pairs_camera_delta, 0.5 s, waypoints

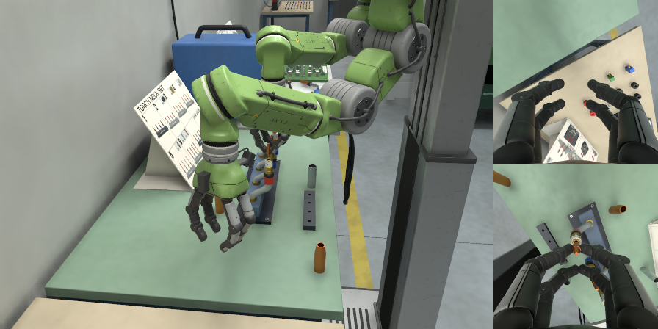R 67 -48 1092, 3 89 45, -85 -22 48, 7, tips 19 -10 146, 18 13 146, -18 11 144, -18 -1 143. L -47 125 755, -3 92 40, 79 26 -55, 34, tips 18 25 147, 18 -25 146, -18 -25 146, -18 25 146. Base. Camera 652, -3 -89 -45

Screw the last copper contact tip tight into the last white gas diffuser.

R: position x=+1 y=+5 z=+2 grip=-7 thumb thumb_x=+0 thumb_y=+9 thumb_z=-4 index index_x=+0 index_y=-13 index_z=-5 middle middle_x=+0 middle_y=-6 middle_z=-2 ring ring_x=+0 ring_y=+6 ring_z=-3 | L: position x=+0 y=+0 z=+0 thumb thumb_x=+0 thumb_y=+0 thumb_z=+0 index index_x=+0 index_y=+0 index_z=+0 middle middle_x=+0 middle_y=+1 middle_z=+0 ring ring_x=+0 ring_y=-1 ring_z=+0 | base forward=+0 left=+0 turn_left=+0.0
